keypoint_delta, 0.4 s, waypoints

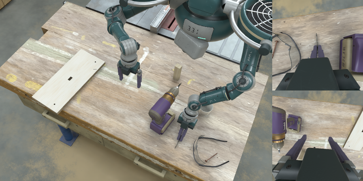R -37 1049 750, 0 100 0, -88 0 47, 80. L 202 1283 577, -19 93 -32, -86 0 51, 3. Camera 1300, -1 83 56, 100 1 0

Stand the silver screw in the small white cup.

R500500500 L501443501505501497497501501
